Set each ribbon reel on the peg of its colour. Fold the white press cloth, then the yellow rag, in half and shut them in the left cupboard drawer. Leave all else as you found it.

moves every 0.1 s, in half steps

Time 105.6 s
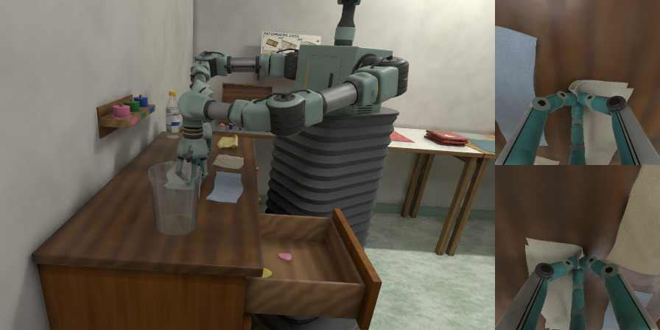C521 R462604519500600500589500455006t500492648i507507648m487509648e459521586 L465605471500600500416500445003t500509644i507495643m491495644e529540442

R493476504t500507499i498496498 L494468497t500497499i496503498m505503498
R493460501t500505497i494494496m506495497 L494454497
R494444500500500500500t500509495i489490492m510493495 L497444500
R497430500t500510494i486488491m512493494 L497430500t500497499i496504498
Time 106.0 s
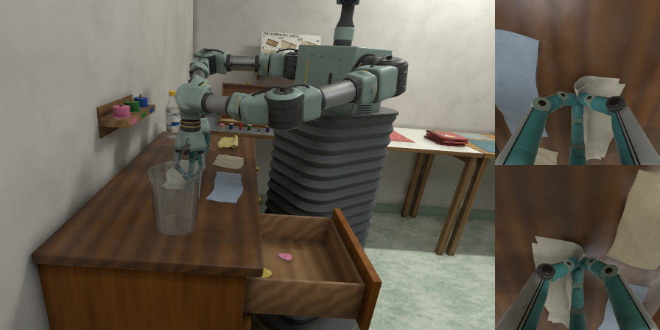C521 R460598520500600500589500455000t500494648i506507648m492504645e459518587 L463598470500600500416500445001t500509644i506495644m493497643e528536441

R497418500e500448503 L499418499e493468501
R496408499m507497497 L497406500t500496499e490448501
R496404499 L497406500m503501498e490440501
R497416500 L497414500t500496498i495504497
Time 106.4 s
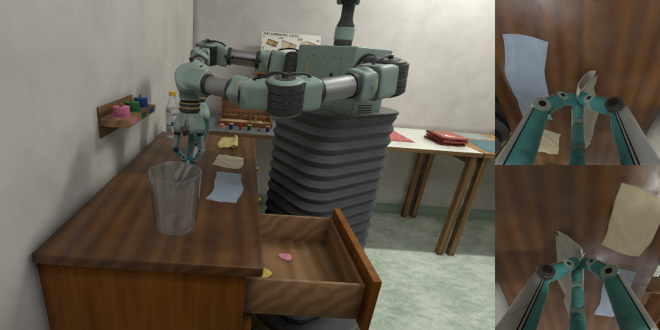C521 R459585520500600500589500455000t500494648i506507649m494503645e460510588 L462584470500600500416500445000t500509645i506495644m493497643e527528440

R499432499 L499434499t500496498m504501499
R500458500 L501458499
L501478499
hold
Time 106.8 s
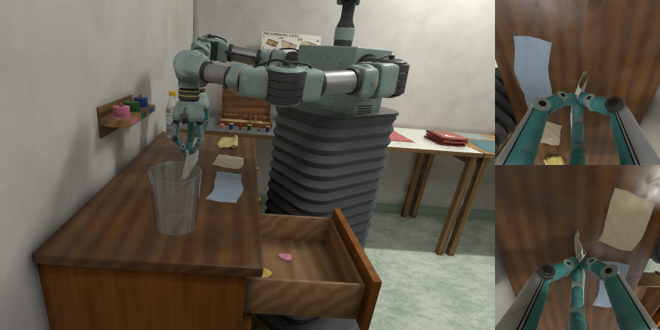C521 R459578520500600500589500455000t500494648i506507649m494503645e460505589 L462578470500600500416500445000t500509645i506495644m494497643e526522440

Lm503501498
hold
Lt500495498
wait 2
Li494505497
hold
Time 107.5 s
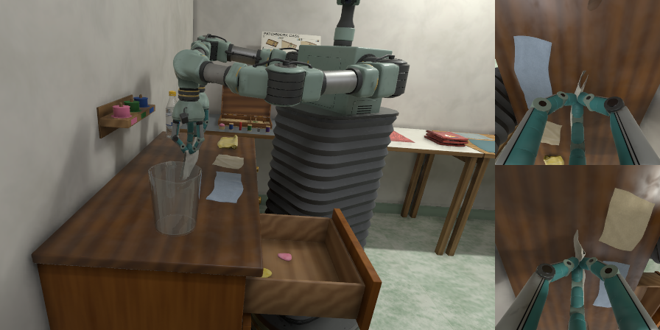C521 R459578520500600500589500455000t500494648i506507649m494503645e460505589 L462578470500600500416500445000t500508645i506494644m494497643e526522440

hold
Lm504502499
hold
Lm504502498
Li494505496m504502498
Lt500494497
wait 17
R518496487500502500500 L516496487
R534496472500504500500 L528496472499502501500
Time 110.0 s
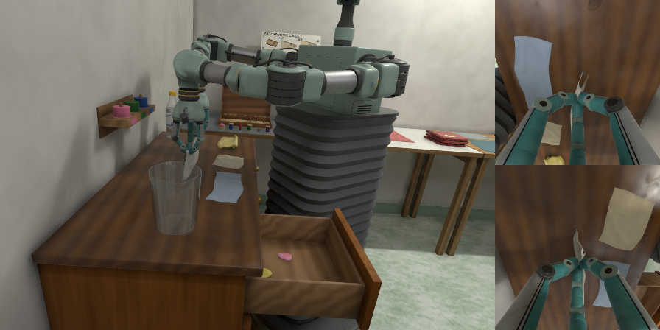C521 R460578519500600500589500455000t500494648i506507649m494503645e460505588 L462578470500600500416500445000t500509646i506495645m494497643e526522440

R558494451501506499500 L550494451499504501500
R575494434503508500500 L564494434499508501500
R588492421503508500500 L574494424500508500500
R592492417503510500500 L576492418499510499500
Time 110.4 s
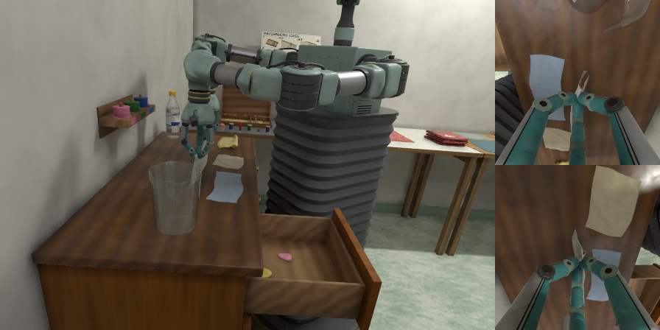C521 R471577509500600501587501451000t500494648i506507649m494503645e459505578 L472577459499600499414499448000t500509646i506495645m494497643e533522429

R595492417503510500500 L579492418499510499500
R595492417500510500500 L579492418497510500500
R596492418500510500500 L579492418497510500500e574500429
R595492417500510500500 L579492418497510500500e579500432
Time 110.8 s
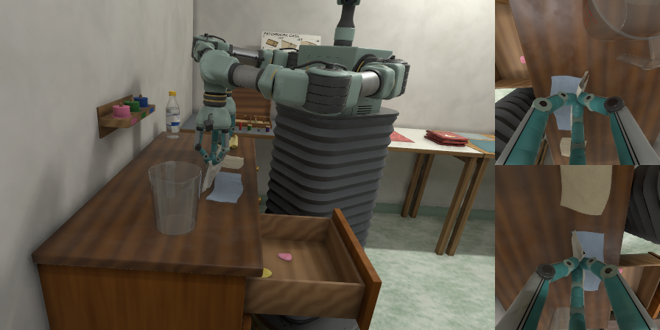C521 R486576495500600502584501446000t500494648i506507649m494503645e461506561 L484576446499600498412498453000t500509646i506495645m494497643e545521416

R593494418503510500500 L578492419499510499500e578502439
R589494422503508500500 L574494424499510499500
R576494435501506499500 L561494436
R558494451500506500500 L548496452499506499500
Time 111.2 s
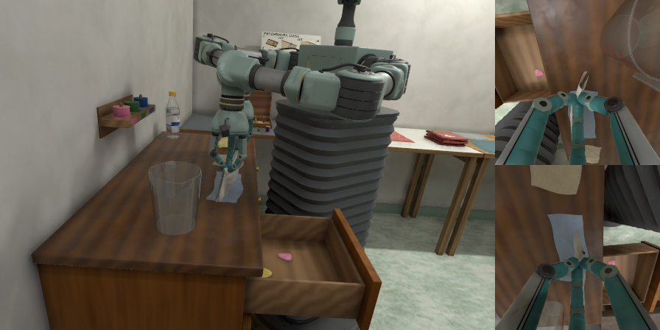C521 R499576483500600504582502443000t500494648i506507649m494503645e465507543 L495576434499600497409498458000t500509646i506495645m494497643e558521406

R534496472 L528494472
L514496489
hold
hold
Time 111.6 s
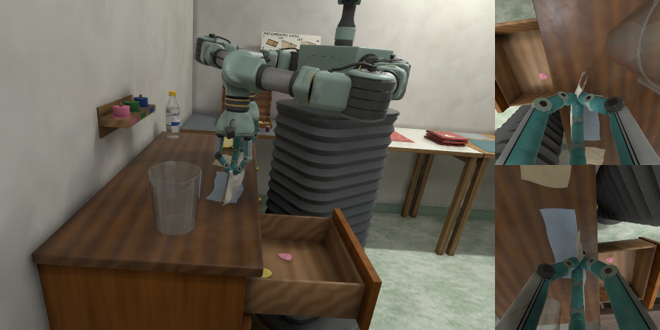C521 R502576480500600504581502441000t500494648i506507649m494503645e467507538 L498576431500600497409499459000t500509646i506495645m494497643e562520404

hold
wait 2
R501498504 L501496504
hold
hold
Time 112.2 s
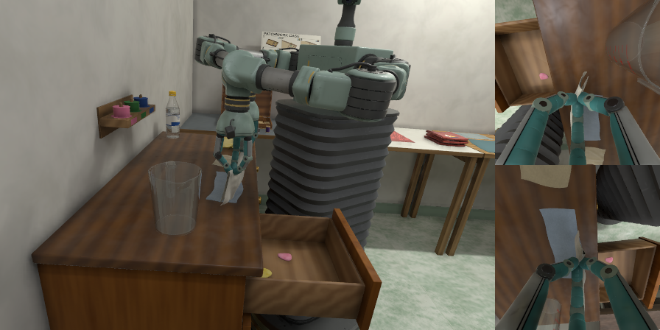C521 R502576480500600504581502441000t500494648i506507649m494503645e467507539 L498576431500600497409499459000t500509646i506495645m494497643e562520404

hold
hold
L500498503 B498502503
B491510512
